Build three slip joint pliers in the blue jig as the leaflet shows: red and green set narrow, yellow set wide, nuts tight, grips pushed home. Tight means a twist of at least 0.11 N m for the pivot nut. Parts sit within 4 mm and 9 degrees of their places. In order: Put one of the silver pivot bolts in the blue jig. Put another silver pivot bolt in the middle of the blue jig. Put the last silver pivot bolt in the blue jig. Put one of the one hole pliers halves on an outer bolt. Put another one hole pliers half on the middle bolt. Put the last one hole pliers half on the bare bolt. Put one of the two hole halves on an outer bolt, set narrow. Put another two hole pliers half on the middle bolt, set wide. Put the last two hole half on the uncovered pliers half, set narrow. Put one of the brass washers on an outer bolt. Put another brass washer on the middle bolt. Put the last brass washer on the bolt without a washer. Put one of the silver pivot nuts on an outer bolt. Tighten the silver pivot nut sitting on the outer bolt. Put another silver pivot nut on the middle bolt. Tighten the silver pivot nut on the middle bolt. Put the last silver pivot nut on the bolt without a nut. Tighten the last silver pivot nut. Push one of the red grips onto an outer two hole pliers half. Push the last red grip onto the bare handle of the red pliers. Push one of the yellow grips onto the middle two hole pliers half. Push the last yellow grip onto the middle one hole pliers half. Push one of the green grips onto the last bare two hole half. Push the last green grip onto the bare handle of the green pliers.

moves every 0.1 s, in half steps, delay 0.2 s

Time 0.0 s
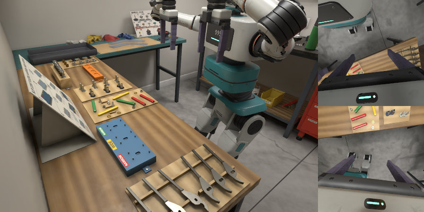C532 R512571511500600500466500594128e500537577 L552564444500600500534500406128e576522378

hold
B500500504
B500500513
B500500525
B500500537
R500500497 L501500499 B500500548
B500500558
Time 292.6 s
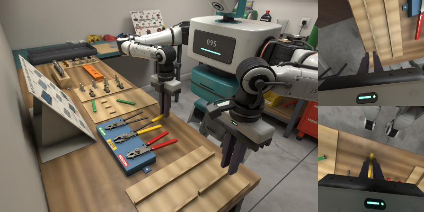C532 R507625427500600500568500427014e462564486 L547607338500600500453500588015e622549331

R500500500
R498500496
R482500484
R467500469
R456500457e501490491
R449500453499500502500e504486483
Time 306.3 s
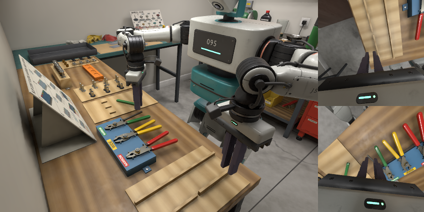C532 R477616431500600500462500407021e459558503 L547607338500600500453500588015e622548331

R483500527500572500500e501502527
R481500526500572500500e501496527
R481500526501572498500
R481500529501570498500
R480500527502570501500
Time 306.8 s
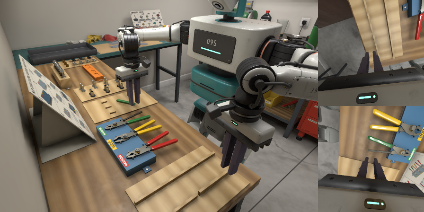C532 R473616438500600499415500447021e460558512 L548607338500600500453500588015e622548331

R481500526502572501500
R481500526500572500500
R483500527500570500500
R483500527500570500500
R483500527500572500500
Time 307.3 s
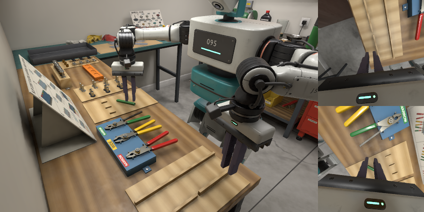C532 R467616446500600500401500513021e461558520 L547607338500600500453500588015e622548331

R481500526500572500500e506492528
R481500526501570498500
R481500526501570498500
R481502526500572500500
R483504527500572500500
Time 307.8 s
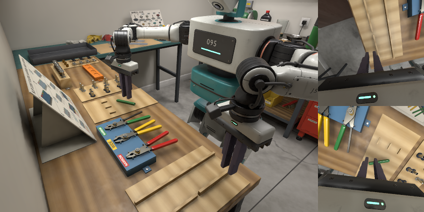C532 R462616453500600500432500574021e462558527 L547607338500600500453500588015e622548331

R483504527500570500500
R481504526500570500500
R481508526500572500500
R481512526500570500500
R484516525500566500500e511498524
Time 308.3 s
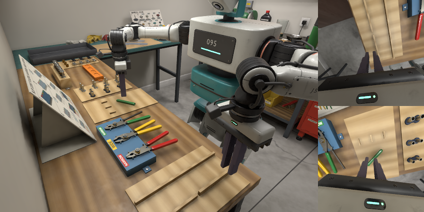C532 R457617461500600500502500600021e465558535 L547607338500600500453500588015e622548331

R486524522502552501500e508500517
R490530515500534500500e507506514
R495520508500516500500e503502507
Re501498503
hold
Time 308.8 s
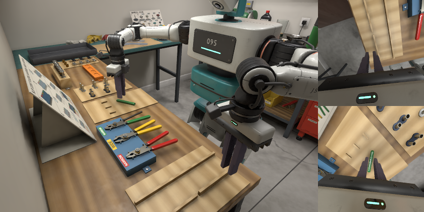C532 R454623465500600500536500593021e467559539 L548607338500600500453500588015e622549331

R500500500
hold
hold
R502516501
R502532501500502500500
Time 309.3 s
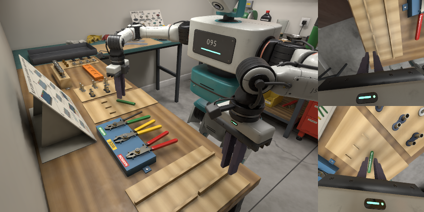C532 R454623465500600500536500593021e467559539 L547607338500600500453500588015e622548331

R499536502
R497530501
R500518500
hold
hold
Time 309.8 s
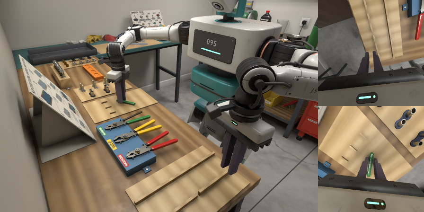C532 R454631465500600500537500593021e467561539 L547607338500600500453500588015e622548331

hold
R500500500500500500479
hold
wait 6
R501472498
R504444498500496500500
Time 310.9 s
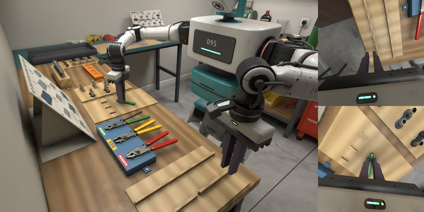C532 R454631466500600500537500593014e468561539 L547607338500600500453500588015e622548331

R518444495500476500500
R531458489501456498500
R529474488501440498500
R523486491500430500500
R520492491500428500500
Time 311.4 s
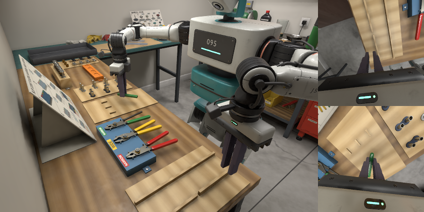C532 R458619464500600500514500599014e466558538 L547607338500600500453500588015e622548331

R522494493500428500500e497494491
R522496493500428500500e497492493
R522498493500428500500
R522500493500428500500
R522498493500426500500
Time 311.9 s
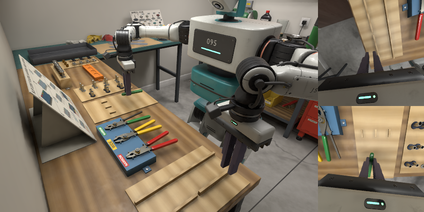C532 R464617462500600500447500585014e466557536 L547607338500600500453500588015e622548331

R520498491501426498500
R520500491501428498500
R522500493500428500500
R522500493499428502500e497494491
R522500493500428500500
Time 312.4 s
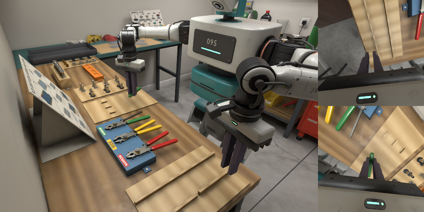C532 R471617459500600500403500522014e465558533 L547607338500600500453500588015e622548331

R523500491500426500500
R523500491500426500500
R522500493500428500500
R522500493500428500500
R520500491500428500500
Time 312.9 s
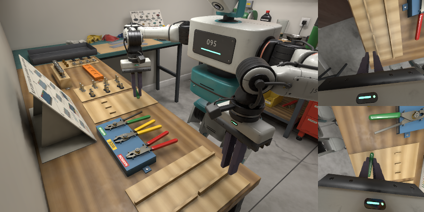C532 R476617457500600500408500460014e463558530 L547607338500600500453500588015e622549331

R520500491500428500500
R522500493500426500500e496496488
R522500493500426500500e496496483
R522500493501428498500e495498485
R522500493501428498500
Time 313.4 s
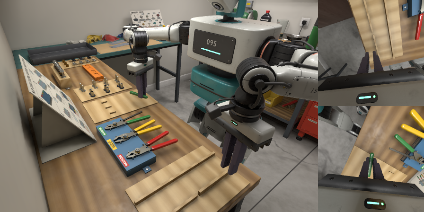C532 R483617455500600500463500407014e462558526 L547607338500600500453500588015e622548331

R523500491498428499500
R523502491498428499500
R520502491500426500500
R523502491500426500500
R526504489500432500500
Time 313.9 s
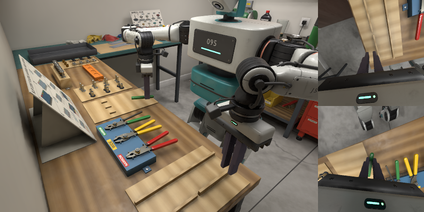C532 R488617453500600500525500403014e461559521 L547607338500600500453500588015e622548331

R537514483500450500500
R543524478500470500500
R526534481498486499500
R507536490e502512494
R498524496
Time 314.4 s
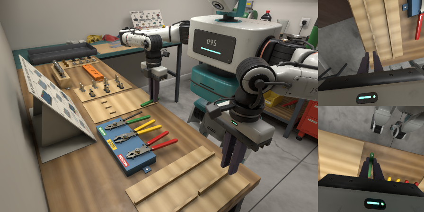C532 R497622448500600500568500426014e460563512 L548607338500600500453500588015e622548331

hold
hold
hold
R496498495
R489498491
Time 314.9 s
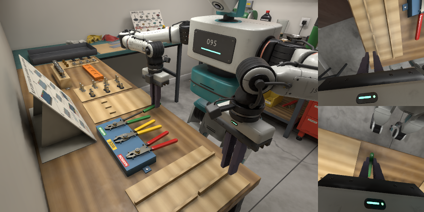C532 R497625447501600500568499426014e460563513 L547607338500600500453500588015e622548331

R486500489
R488500490
hold
hold
hold
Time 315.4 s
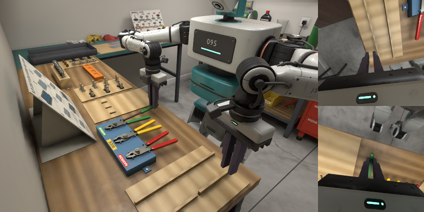C532 R494625445501600500568499426014e460563512 L547607338500600500453500588015e622548331

R484500485
R464500467
R453500455
R446500451
R450500456
